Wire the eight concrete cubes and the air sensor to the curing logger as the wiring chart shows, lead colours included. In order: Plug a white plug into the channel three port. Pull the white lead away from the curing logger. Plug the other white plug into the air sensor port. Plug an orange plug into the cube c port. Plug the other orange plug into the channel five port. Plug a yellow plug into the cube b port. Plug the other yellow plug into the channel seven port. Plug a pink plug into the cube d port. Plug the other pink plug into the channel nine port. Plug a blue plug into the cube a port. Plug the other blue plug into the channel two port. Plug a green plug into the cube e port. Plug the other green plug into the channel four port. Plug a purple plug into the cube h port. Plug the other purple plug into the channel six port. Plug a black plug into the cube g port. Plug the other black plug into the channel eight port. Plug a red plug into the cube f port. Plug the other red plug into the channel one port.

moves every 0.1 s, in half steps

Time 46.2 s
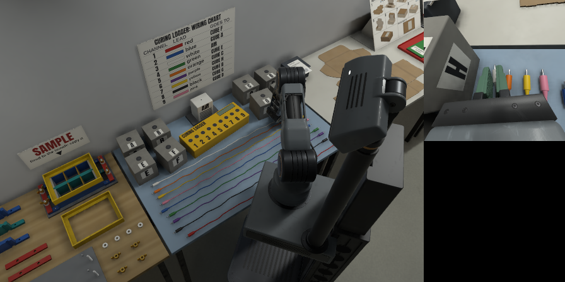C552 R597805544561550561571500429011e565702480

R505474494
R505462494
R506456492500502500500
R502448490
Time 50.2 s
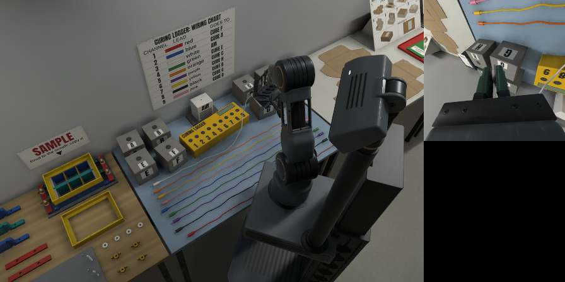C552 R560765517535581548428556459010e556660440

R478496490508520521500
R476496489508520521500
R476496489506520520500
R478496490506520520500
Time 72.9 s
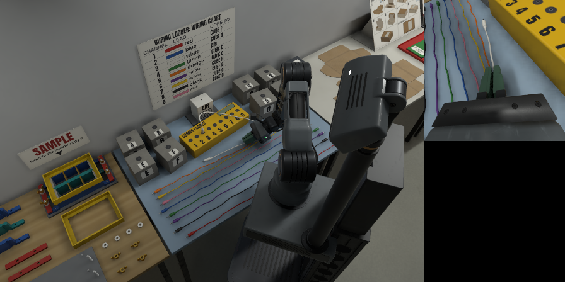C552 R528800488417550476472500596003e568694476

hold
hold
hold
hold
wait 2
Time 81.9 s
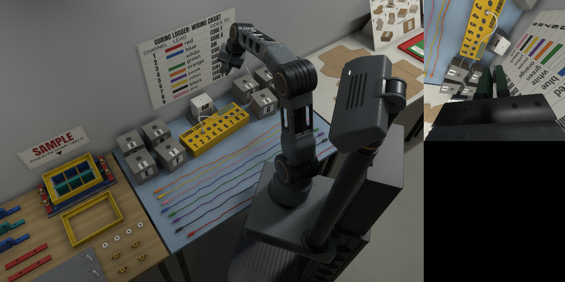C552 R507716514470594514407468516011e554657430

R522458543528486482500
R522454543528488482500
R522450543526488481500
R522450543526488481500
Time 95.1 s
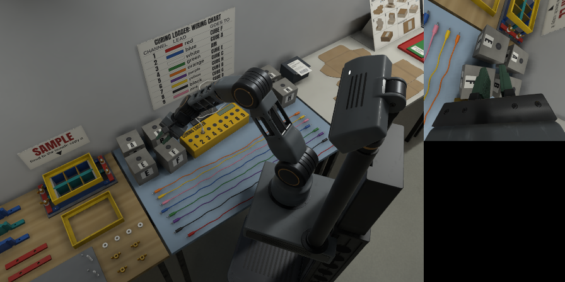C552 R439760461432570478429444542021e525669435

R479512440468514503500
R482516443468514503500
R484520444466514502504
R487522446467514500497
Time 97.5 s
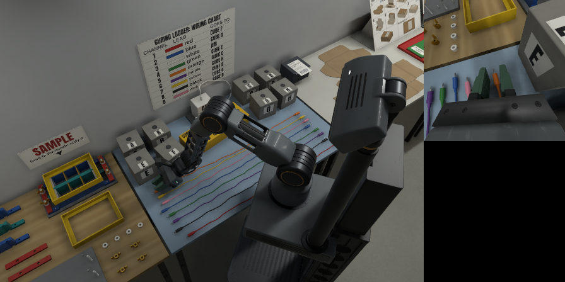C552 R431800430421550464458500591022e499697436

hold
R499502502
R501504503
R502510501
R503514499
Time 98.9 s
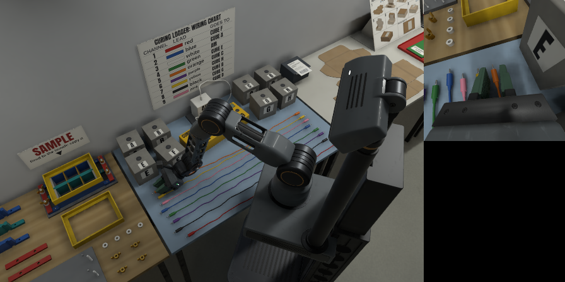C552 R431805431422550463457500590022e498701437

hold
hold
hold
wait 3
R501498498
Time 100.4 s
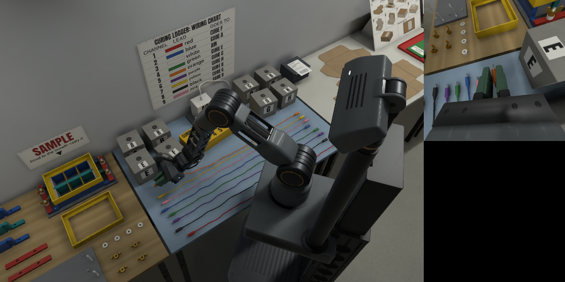C552 R434788430422550462456500590011e505686434

R525414522505492503500
R532416530509490500500
R539420535513488500500
R546430539519486498500
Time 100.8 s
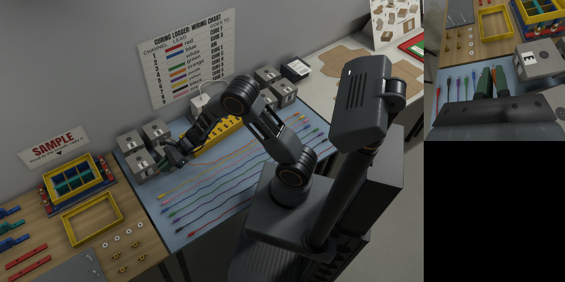C552 R441770436425552461450494587011e518673433

R552440541521486497500
R555448547525484494500
R558456551528484493500
R560466552530484492500
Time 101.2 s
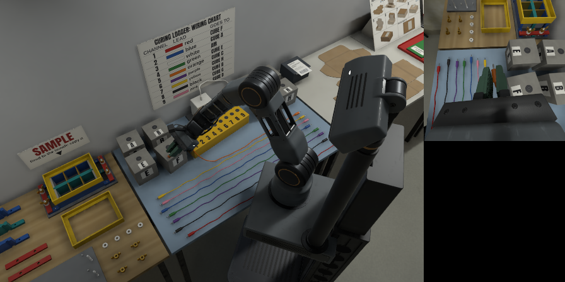C552 R453759445431562463441481578011e532664431

R560472552533484491500
R558478551531486490500
R558482551531486490500
R557484553531486490500
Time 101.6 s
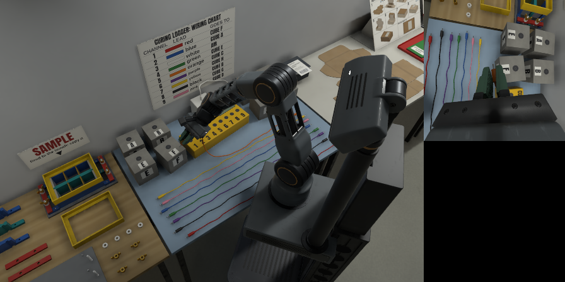C552 R465754455439573471432469566011e541659428

R556484554532488488500
R556486554531488486500
R556488554531488486500
R556488556531488486500
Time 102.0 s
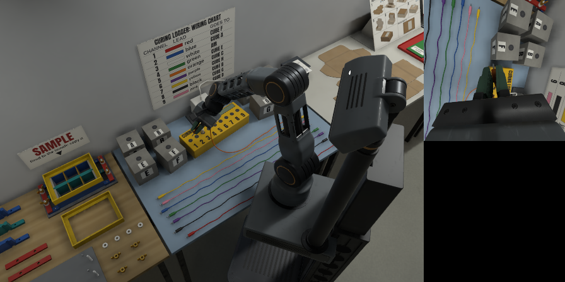C552 R477750466448584484423462552011e548656425

R557486557531488486500
R557484557531488486500
R560484556532490484500
R560482556530490483500
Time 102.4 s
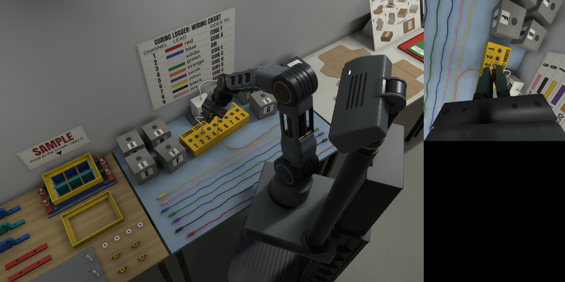C552 R490747478457591499416461537011e553655422

R559480553528488482500
R559478553528488482500
R561476554529490480500
R562476553529490480500
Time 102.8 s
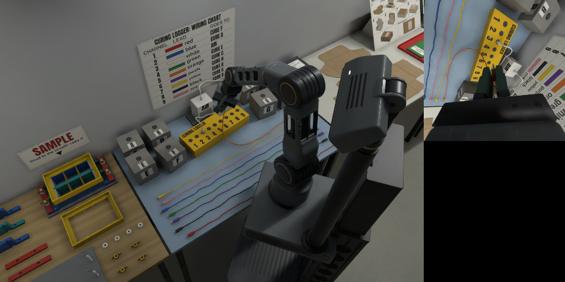C552 R503742489469594515409466522011e557654419

R562474553527490479500
R562474553528490478500
R564470552528490478500
R563468549526490477500
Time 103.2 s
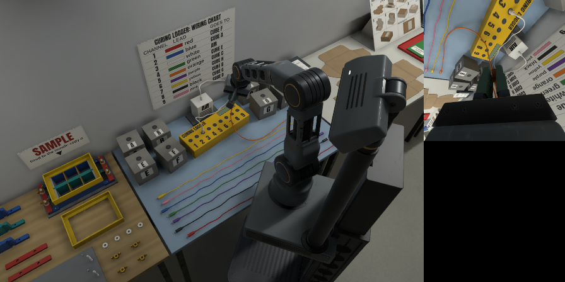C552 R516737499481593531403477509011e560653415

R563466549524490476500
R558470551523490478500
R554478555520490481500
R548492564516490485500
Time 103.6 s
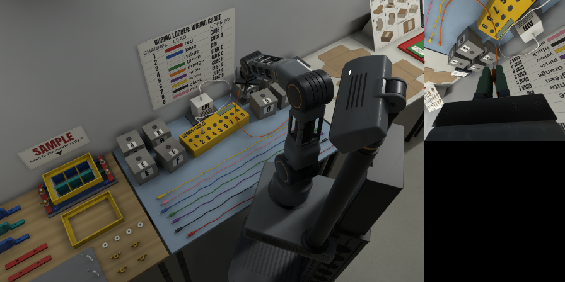C552 R528730510492589545400491500011e561653414

R541506574511488490500
R534520579507488494500
R528528583503488497500
R525532589501488498500
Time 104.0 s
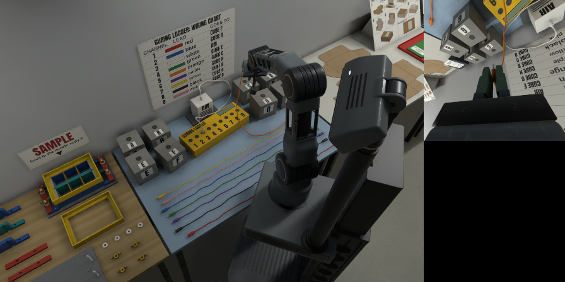C552 R536733526492587549400496491011e559655426

R525534590501486498500
R523538590502486501500
R517540587502488501500
R509546581500488500500
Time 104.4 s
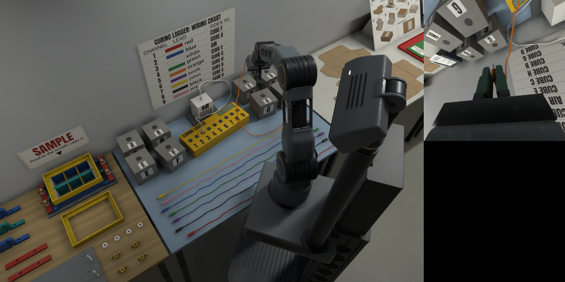C552 R541741544488587548402497481011e558662444

R499554574500488500500
R488562569502490501500
R479568565502492501500
R474572561500492500500
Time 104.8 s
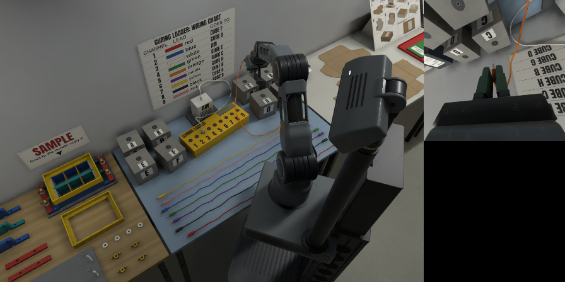C552 R539753559485587547403497474011e557673459

R474572556500492500500
R477568549502492501500
R482562538502494501500
R487554523
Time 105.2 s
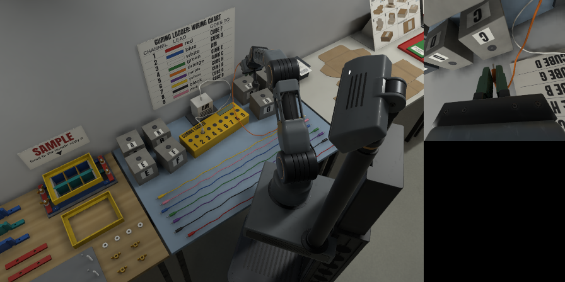C552 R535767569482587547405497469011e555686471

R491544511500498500500
R496532505
R499522502
R502514501
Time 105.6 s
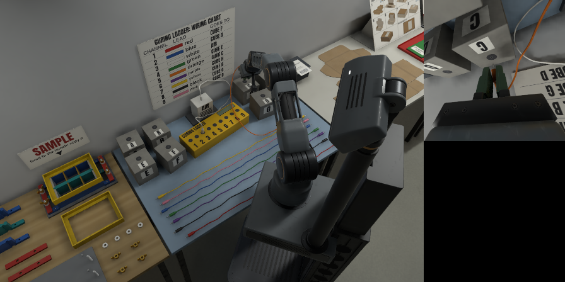C552 R534774571482587546405497468011e554691474

hold
hold
hold
hold
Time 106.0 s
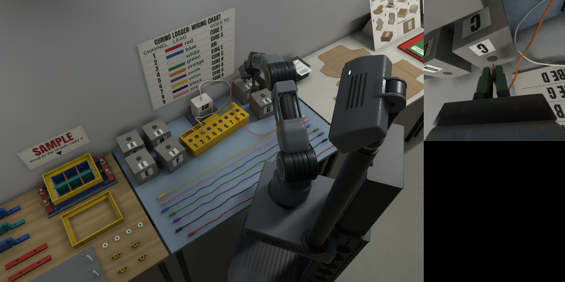C552 R534775571482587546405497469011e554691474

hold
hold
hold
R500502500
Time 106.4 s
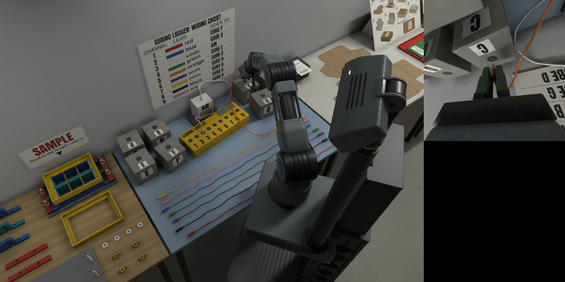C552 R534775571482587546405497469011e554691474

hold
R500506500501500503500
R500510500
R502512501
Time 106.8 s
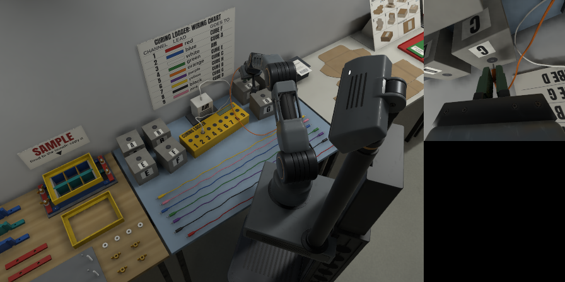C552 R534776571481586547405496468011e554692474

R501510503501500503500
R500510500
R501512498
R500510500
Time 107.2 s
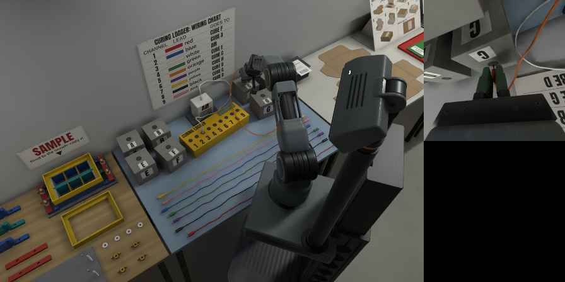C552 R534778571480586547405495469011e554693475

R500508500
R500506500
R498506499
hold
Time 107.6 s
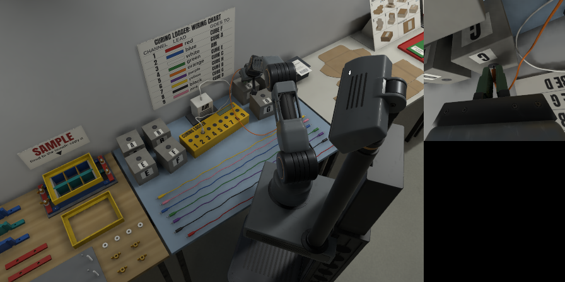C552 R535779571480586547405495468011e554693475

hold
hold
hold
R497504501
R497506501
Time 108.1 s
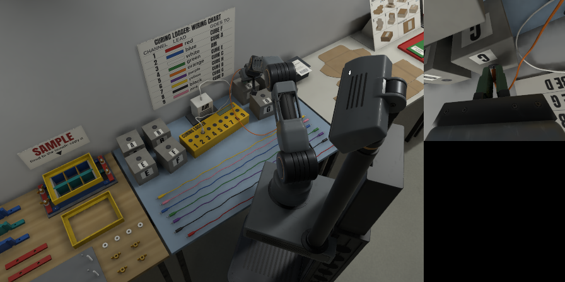C552 R535780571480586547405495469011e554693475

R497508501
R497512501
R497516501
R498518499
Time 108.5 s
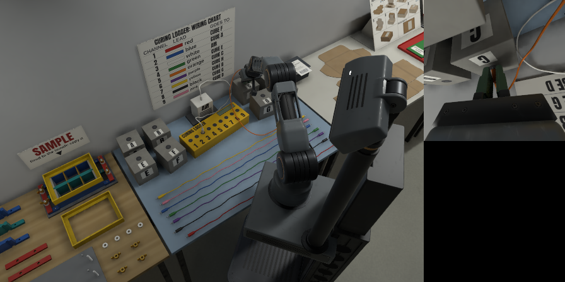C552 R535780571480586548405495469011e554694476

R498522499
R498524499
hold
R498518499
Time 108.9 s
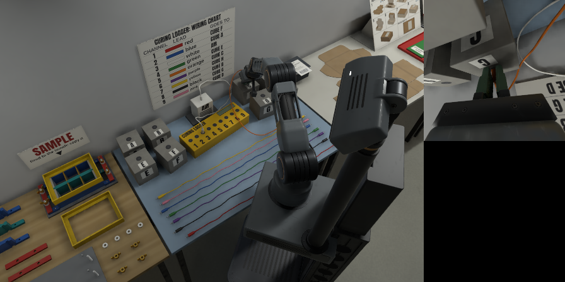C552 R535782571480585549405495469010e554694476

R500518500
hold
hold
R500514500
R500508500
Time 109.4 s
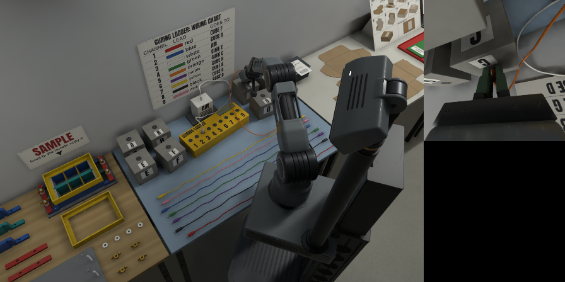C552 R535782571480585549405495468010e554694476

R500502500
R501498498
R500496500
R500494500
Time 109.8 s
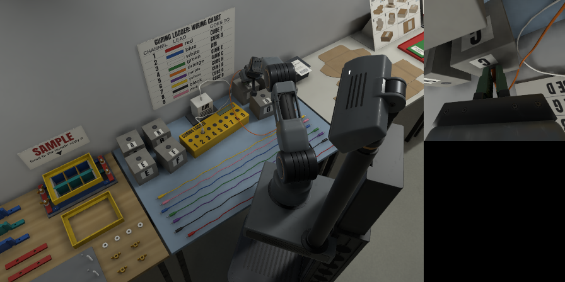C552 R535781571480586547405495468010e554694476

R500492500
hold
hold
R500496500
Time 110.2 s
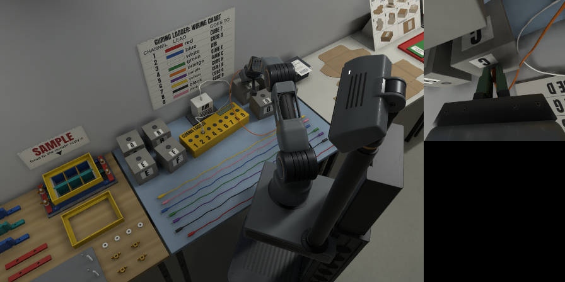C552 R535781571480586546405495469011e554694476

R498500499502500501515
R498500499500500500511
R498500499500500500500
hold
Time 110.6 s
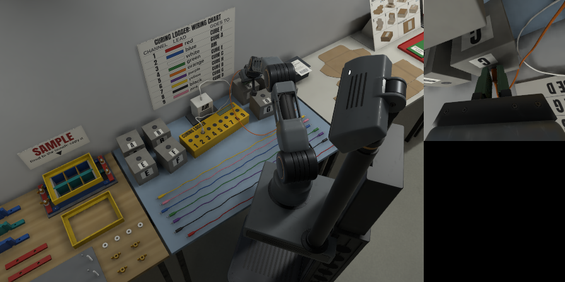C552 R534781571480586547405495469018e554694476

hold
hold
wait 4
R501498498
R502494496
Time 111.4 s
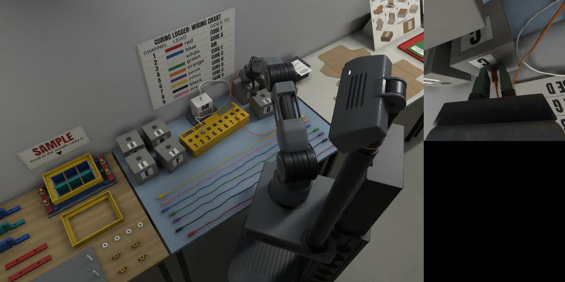C552 R534781571480586547405495468022e554694476

R503484495
R506476492
R508466486
R510462483501498498500
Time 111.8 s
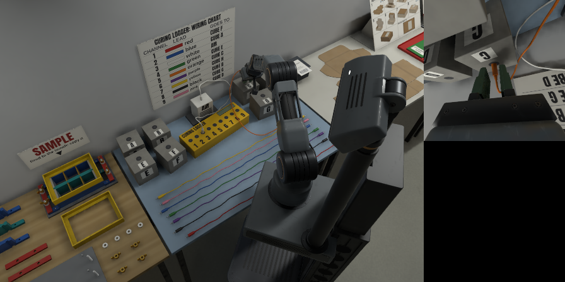C552 R536777569480586547405495468022e555690473

R515464481499496493500
R523470480497494488500
R533480476498488481500
R542488475496484474500
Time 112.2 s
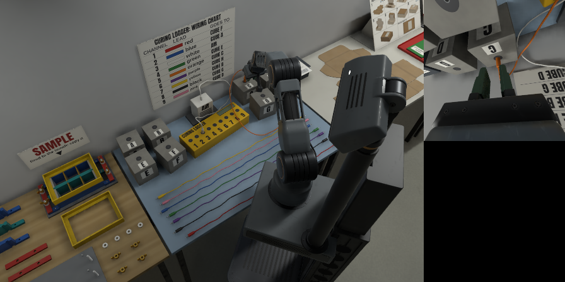C552 R540770565485588545407503464022e556684469

R547496475495482472500
R548500476494482469500
R548502476494482469500
R549502474494482469500
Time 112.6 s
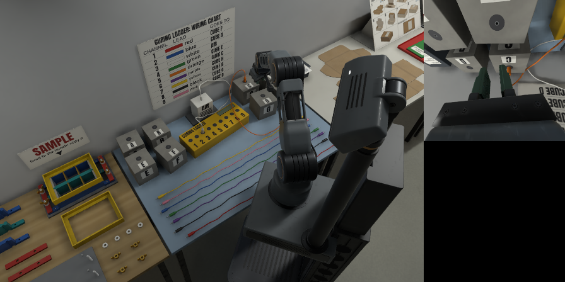C552 R550770559499591541415521451022e558680467

R551500475494482469500
R551500475493482468500
R550500477493482468500
R552500478492482470500
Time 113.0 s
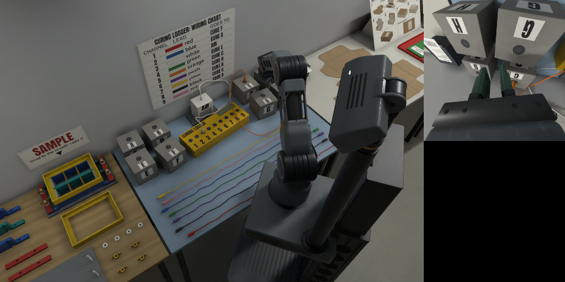C552 R561770554514592537429536439022e559678464

R553498476492482470500
R550498477492484470500
R548498478493484468500
R547500480492482470500
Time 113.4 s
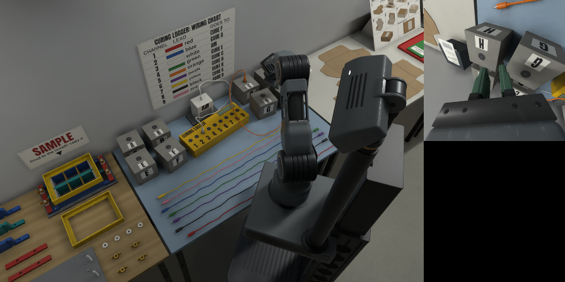C552 R572770549530589535447546429022e561676463

R548500482492482470500
R546498481492482470500
R544498481492480470500
R543498482492480470500
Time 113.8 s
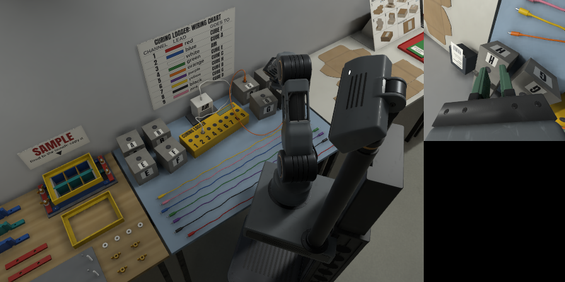C552 R581769545543583535468550420022e562675462

R542498484491480472500
R540500485491482472500
R535500485489480471500
R533500486489480471500
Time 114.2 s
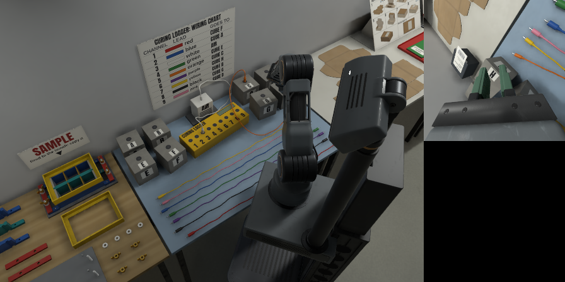C552 R590769542555575536491548413022e563674461

R532502488490478473500
R531502490490478473500
R527504490490478473500
R522506490490478473500
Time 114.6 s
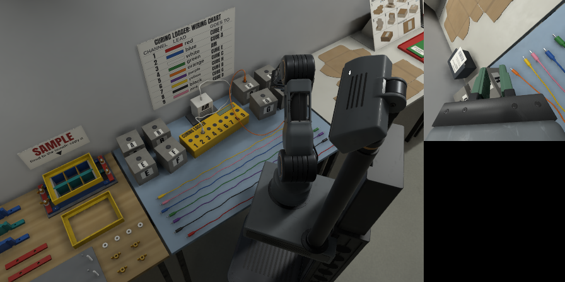C552 R596770539563567540514541410022e564674461

R519506491489476475500
R519506493489476475500
R514510493489474475500
R510512493490474478500
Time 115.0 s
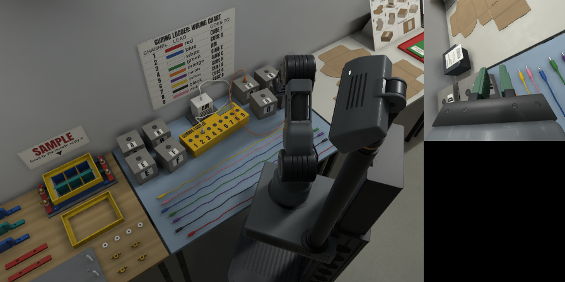C552 R600771538566558547537529412022e565675462

R508514493490474478500
R506516492489474480500
R502520492489472482500
R497522492489472482500
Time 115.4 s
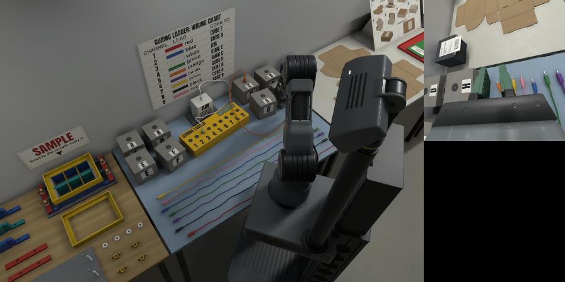C552 R601775536564553556557515419022e567677463

R493524490490472482500
R493530492490474484500
R492536498492478488500
R489542506493484492500
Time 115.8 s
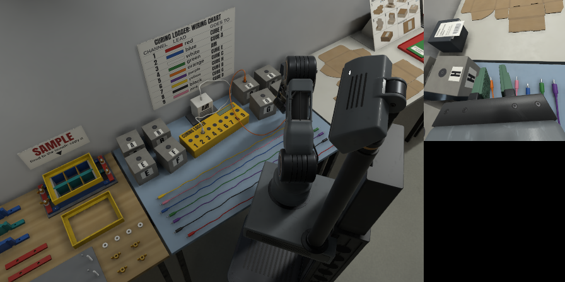C552 R599781535559550564572503431022e568680466

R485548513495492496500
R485552517
R486554520
R487552518
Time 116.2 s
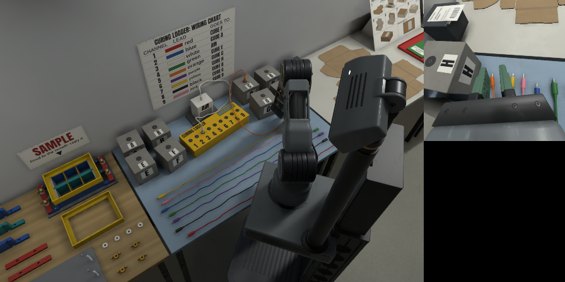C552 R597792538558550565575500433022e566689473

R488546517
R490536513
R494522508
R497512503
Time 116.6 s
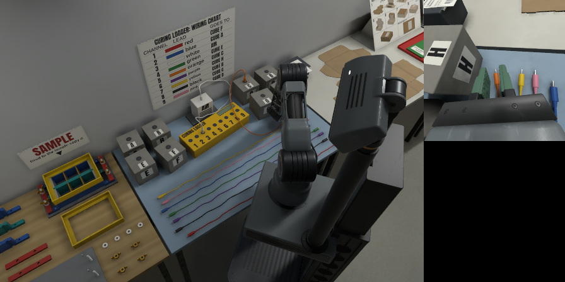C552 R595800541558550565575500433022e565696477

hold
hold
hold
R500500500
R500504500500498500500
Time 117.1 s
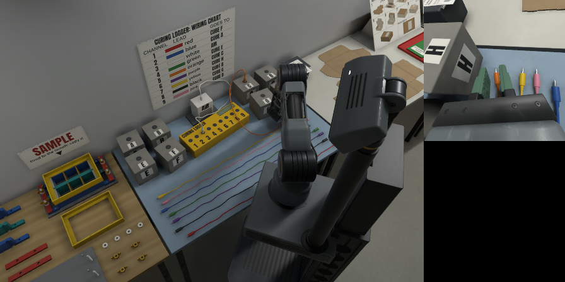C552 R594800541558550565575500434022e565696478

R500510500
R500516500
R500518500
R500516500
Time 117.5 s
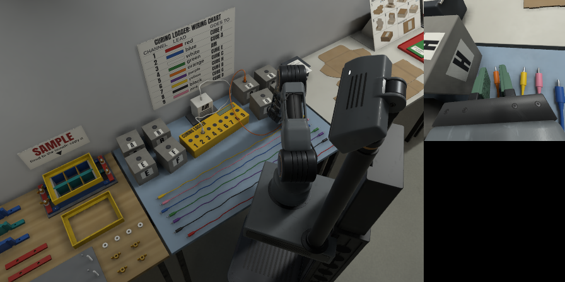C552 R594803541557550565575500434022e565699479

R500514500
R500510500
R500506500
hold
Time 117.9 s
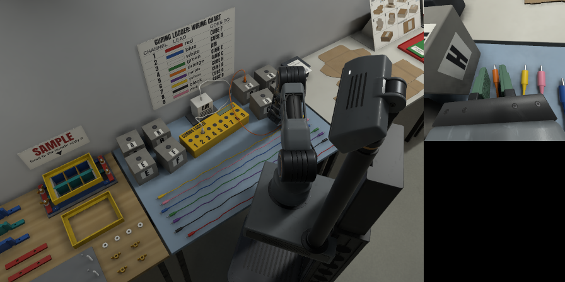C552 R594805541557550565575500434022e565701480

hold
R500500500500500500479
hold
hold
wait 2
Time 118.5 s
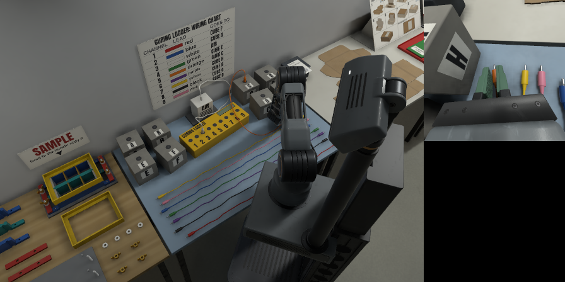C552 R594805541557550565575500434011e565701480

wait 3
R501498498
R501494498
R502484496
R503472495
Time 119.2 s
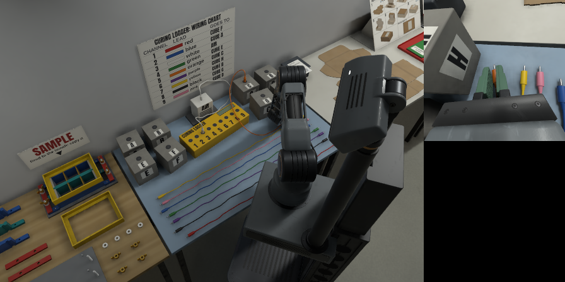C552 R595804541557550565575500434011e565699479

R503456493
R504442491
R503428495501504498500
R499418497503506499500
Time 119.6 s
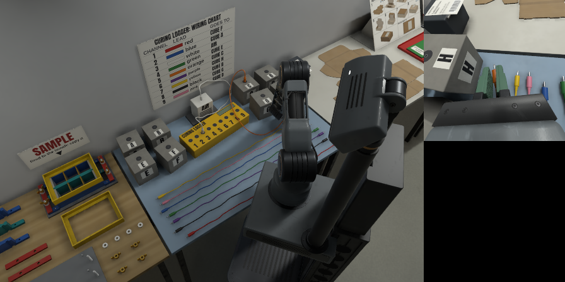C552 R595792539558550565575500434011e566690474

R493410501504506500500
R488406503505508503500
R481406502508512506500
R477408503511516509500
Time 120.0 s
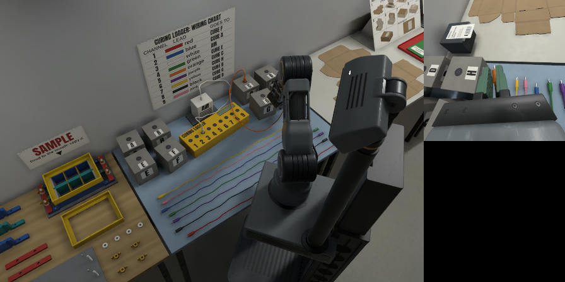C552 R593773540561548563570504429011e563677464

R476412500514518513500
R471416500517518516500
R470426499517518521500
R468434498516518523500
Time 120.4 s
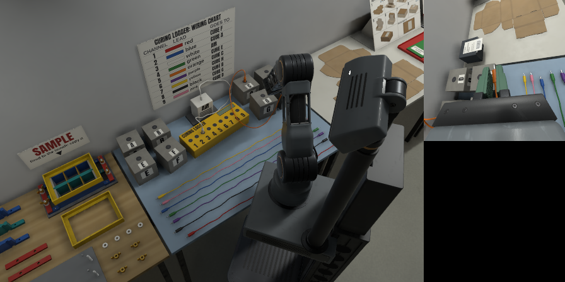C552 R587755540563549561559520422011e560668453

R467442496516518523500
R465448495518518524500
R464452497517518525500
R466456498517518525500
